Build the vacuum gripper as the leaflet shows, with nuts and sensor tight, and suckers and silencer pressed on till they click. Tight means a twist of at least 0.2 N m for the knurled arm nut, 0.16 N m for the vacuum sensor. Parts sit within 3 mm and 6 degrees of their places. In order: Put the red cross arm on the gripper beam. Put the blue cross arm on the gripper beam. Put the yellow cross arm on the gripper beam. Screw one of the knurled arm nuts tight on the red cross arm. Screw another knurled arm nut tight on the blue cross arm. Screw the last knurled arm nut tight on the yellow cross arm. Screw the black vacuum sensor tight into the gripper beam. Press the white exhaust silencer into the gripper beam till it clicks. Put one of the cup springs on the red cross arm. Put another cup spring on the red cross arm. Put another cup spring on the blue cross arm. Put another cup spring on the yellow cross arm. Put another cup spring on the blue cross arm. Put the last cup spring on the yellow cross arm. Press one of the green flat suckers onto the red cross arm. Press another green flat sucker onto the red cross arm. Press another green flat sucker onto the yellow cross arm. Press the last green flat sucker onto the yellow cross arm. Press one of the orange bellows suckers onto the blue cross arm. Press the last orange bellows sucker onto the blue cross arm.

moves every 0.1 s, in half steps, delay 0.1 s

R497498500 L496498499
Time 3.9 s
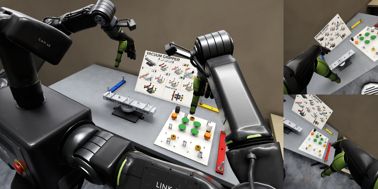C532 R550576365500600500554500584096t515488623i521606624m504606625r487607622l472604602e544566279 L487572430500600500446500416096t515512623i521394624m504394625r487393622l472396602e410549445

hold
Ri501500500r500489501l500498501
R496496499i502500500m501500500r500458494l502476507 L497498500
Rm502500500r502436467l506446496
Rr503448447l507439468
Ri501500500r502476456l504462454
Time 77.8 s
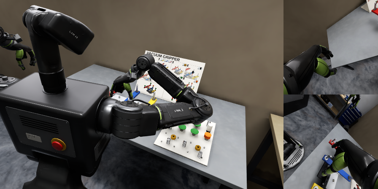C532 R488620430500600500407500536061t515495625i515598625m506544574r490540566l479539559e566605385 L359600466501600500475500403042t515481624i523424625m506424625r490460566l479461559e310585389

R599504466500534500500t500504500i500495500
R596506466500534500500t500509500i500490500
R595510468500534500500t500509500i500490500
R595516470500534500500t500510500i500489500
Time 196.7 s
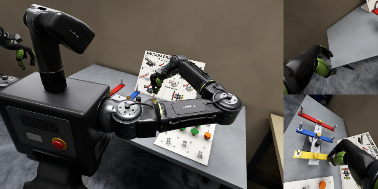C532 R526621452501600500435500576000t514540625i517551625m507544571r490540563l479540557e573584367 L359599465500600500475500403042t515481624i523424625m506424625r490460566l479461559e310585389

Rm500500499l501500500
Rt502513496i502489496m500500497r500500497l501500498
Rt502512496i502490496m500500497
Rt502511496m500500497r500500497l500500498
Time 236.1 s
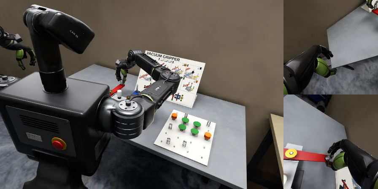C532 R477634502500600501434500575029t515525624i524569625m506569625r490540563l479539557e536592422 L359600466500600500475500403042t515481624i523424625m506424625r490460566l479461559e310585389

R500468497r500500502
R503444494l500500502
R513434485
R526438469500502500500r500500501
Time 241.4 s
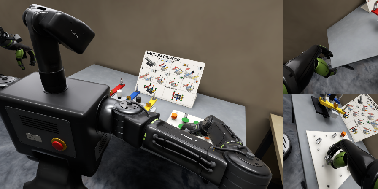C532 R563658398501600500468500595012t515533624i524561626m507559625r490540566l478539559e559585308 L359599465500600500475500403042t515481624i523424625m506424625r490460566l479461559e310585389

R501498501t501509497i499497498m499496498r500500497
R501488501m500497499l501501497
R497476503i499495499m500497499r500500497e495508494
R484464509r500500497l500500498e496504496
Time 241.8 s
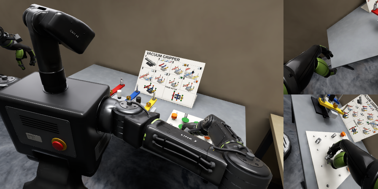C532 R563656398501600500468500595010t515535624i524561625m506558625r490540563l479540556e558586307 L359599465500600500475500403042t515481624i523424625m506424625r490460566l479461559e310585389

R468454515500496500500r500500497l500500498
R446446524500486500500r500500497l500500498
R426444532499478501500
R416446536499476501500t500508498r500501497l500501498
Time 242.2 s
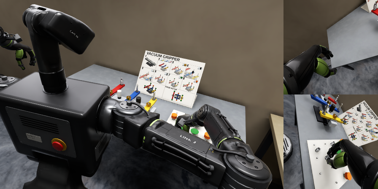C532 R552645403501600500460500591009t515535624i523561625m506558625r490540560l479540554e560586309 L359599465500600500475500403042t515481624i523424625m506424625r490460566l479461559e310585389

R415448537500476500500
R415448537501476501500
R416448536500478503500t500507498r500501498l500501498
R416450538499478501500
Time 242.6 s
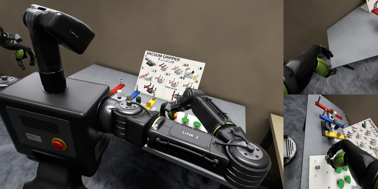C532 R533634411500600500444500583009t515535624i523561625m506558625r490541557l478541552e566587320 L359599465500600500475500403042t515481624i523424625m506424625r490460566l479461559e310585389

R415452540500476500500
R412456540500476500500r499502499
R410460538500478500500
R409466539501476501500
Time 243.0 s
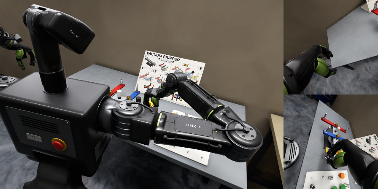C532 R514624419501600500431501572009t515535624i523561625m506558625r490543556l478542551e574588342 L359599465500600500475500403042t515481624i523424625m506424625r490460566l479461559e310585389

R406472539500474503500e507492629 Le501500499
R406478539499474501500
R406482539500476500500
R405484541501476501500
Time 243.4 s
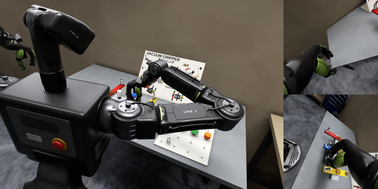C532 R494620428501600500418501558009t515535624i523561625m506558625r490543556l478542551e573587371 L359599465500600500475500403042t515481624i523424625m506424625r490460566l479461559e310585389

R405484541501474501500
R405486541501474501500
R405486541501474501500e440484609
R406484539501474501500t499507498i499494498m500498500
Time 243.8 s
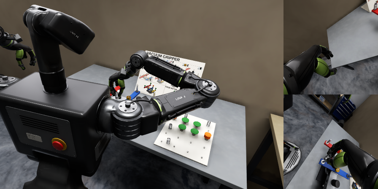C532 R473617437500600500409500541009t515535624i523561625m506558625r490543556l478542551e562584398 L359600466500600500475500403042t515481624i523424625m506424625r490460566l479461559e310585389

R408486538501474501500
R416490533501474501500
R428494528501476501500
R448500520501486501500
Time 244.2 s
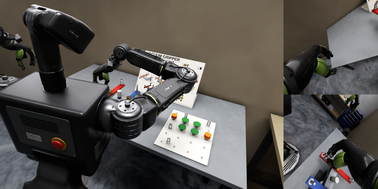C532 R454615445500600500402500522009t514535624i523560625m506558625r490543556l478542551e546583415 L359600466500600500475500403042t515481624i523424625m506424625r490460566l479461559e310585389

R468508513
R486518505
R497524500
R500516497
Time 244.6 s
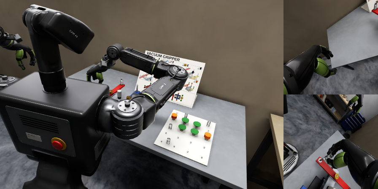C532 R449618447500600500402500520009t514535624i523560625m506558625r490543556l478542551e542585418 L359600466500600500475500403042t515481624i523424625m506424625r490460566l479461559e310585389

hold
hold
R502500496
hold
R503500497
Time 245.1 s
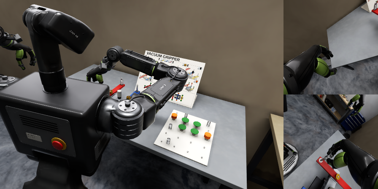C532 R449619447500600500402500521009t514535624i523560625m506558625r490543556l478542551e542586418 L359600466500600500475500403042t515481624i523424625m506424625r490460566l479461559e310585389

R501504499
R501506499t502507498m500497498
R501508499e500498500
R502508496
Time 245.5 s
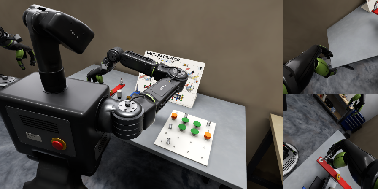C532 R449621447500600500402500521009t515535624i523560625m506558625r490543556l478542551e542586418 L359600466500600500475500403042t515481624i523424625m506424625r490460566l479461559e310585389

R502506496
R500508497
R501508499
R501508499
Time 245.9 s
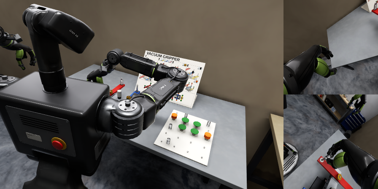C532 R449623447500600500402500521009t515535624i523560625m506558625r490543556l478542551e543587418 L359600466500600500475500403042t515481624i523424625m506424625r490460566l479461559e310584389

R503508497
R502506496
hold
hold
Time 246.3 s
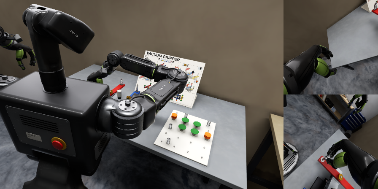C532 R449625447500600500402500521009t515535624i523560625m506558625r490543556l478542551e543588418 L359600466500600500475500403042t515481624i523424625m506424625r490460566l479461559e310584389

Rt499507498m501498500
hold
R501508499t500511496i499493497m500497499
R503526497i499492497m500496498
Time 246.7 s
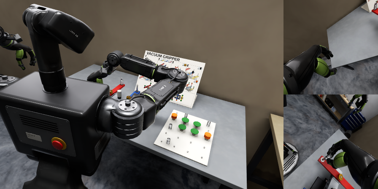C532 R449625447500600500402500521009t514535624i523560625m507558625r490543556l478542551e543588418 L359600466500600500475500403042t515481624i523424625m506424625r490460566l479461559e310584389

R502540496
R502542496
R502530496t501506498i499497499m500498499
R500512497t500501500i500501500m499500500
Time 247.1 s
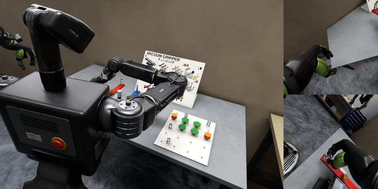C532 R449634447500600500402500521009t514535624i524559625m507558625r490543556l478542551e543593418 L359600466500600500475500403042t515481624i523424625m506424625r490460566l479461559e310584389

Rt500498500i500503500m500502500
Rt500496500i500504500m500505500
R503498497t501494500i500507500m500509500r500499502l500499501
Rt501494500i500505500m500508500r501497503l501497503
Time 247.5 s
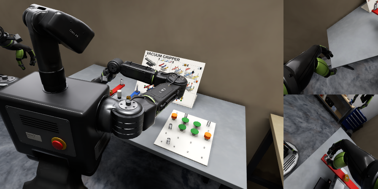C532 R449634447500600500402500521018t514531624i524564625m506563625r490543556l478542551e543593418 L359600466500600500475500403042t515481624i523424625m506424625r490460566l479461559e310584389

Rm500505500r500499505l500499504
R501498499m500501500r500499503l500499503
Rt501497501i500502501m500502501r499501505l500501504
Rr500499505l501499504
